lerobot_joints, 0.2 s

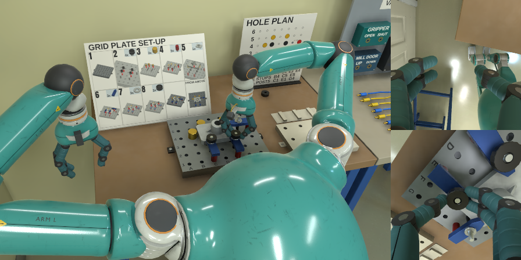R joints 123 78 -72 134 -68 90 -130, 357 -166 93, 0 -1 -100, 83 56 -1, 24, tips 0 -20 146, 12 21 146, -12 21 146. L joints 137 104 -74 128 -56 104 -38, 339 299 188, 0 0 -100, -10 -99 0, 54, tips 0 36 145, 12 -34 146, -12 -35 146. Torso joints 380. Base. Camera -269 360 787, 65 -39 -65, -49 -87 3
{"right_j1.pos": 123.5, "right_j2.pos": 78.1, "right_j3.pos": -71.7, "right_j4.pos": 134.0, "right_j5.pos": -67.7, "right_j6.pos": 90.1, "right_j7.pos": -129.6, "right_grip.pos": 19, "right_thumb_x.pos": 0.0, "right_thumb_y.pos": -19.9, "right_thumb_z.pos": 145.6, "right_index_x.pos": 11.5, "right_index_y.pos": 20.5, "right_index_z.pos": 146.4, "right_middle_x.pos": -11.5, "right_middle_y.pos": 20.9, "right_middle_z.pos": 146.4, "left_j1.pos": 136.7, "left_j2.pos": 104.2, "left_j3.pos": -74.2, "left_j4.pos": 127.9, "left_j5.pos": -55.7, "left_j6.pos": 104.5, "left_j7.pos": -37.5, "left_grip.pos": 42, "left_thumb_x.pos": 0.0, "left_thumb_y.pos": 36.2, "left_thumb_z.pos": 145.4, "left_index_x.pos": 11.5, "left_index_y.pos": -34.1, "left_index_z.pos": 146.2, "left_middle_x.pos": -11.5, "left_middle_y.pos": -35.0, "left_middle_z.pos": 146.4, "t1.pos": 379.8, "forward.pos": 0.0, "left.pos": 0.0, "turn_left.pos": 0.0}

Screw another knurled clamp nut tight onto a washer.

{"right_j1.pos": 124.7, "right_j2.pos": 78.1, "right_j3.pos": -73.3, "right_j4.pos": 133.8, "right_j5.pos": -67.5, "right_j6.pos": 89.4, "right_j7.pos": -107.5, "right_grip.pos": 6, "right_thumb_x.pos": 0.0, "right_thumb_y.pos": 8.5, "right_thumb_z.pos": 130.9, "right_index_x.pos": 11.5, "right_index_y.pos": -2.7, "right_index_z.pos": 136.8, "right_middle_x.pos": -11.5, "right_middle_y.pos": -1.4, "right_middle_z.pos": 136.8, "left_j1.pos": 136.6, "left_j2.pos": 104.2, "left_j3.pos": -74.3, "left_j4.pos": 127.9, "left_j5.pos": -55.8, "left_j6.pos": 104.4, "left_j7.pos": -37.6, "left_grip.pos": 43, "left_thumb_x.pos": 0.0, "left_thumb_y.pos": 36.8, "left_thumb_z.pos": 145.3, "left_index_x.pos": 11.5, "left_index_y.pos": -34.4, "left_index_z.pos": 146.2, "left_middle_x.pos": -11.5, "left_middle_y.pos": -35.6, "left_middle_z.pos": 146.4, "t1.pos": 380.1, "forward.pos": -0.1, "left.pos": 0.0, "turn_left.pos": 0.0}
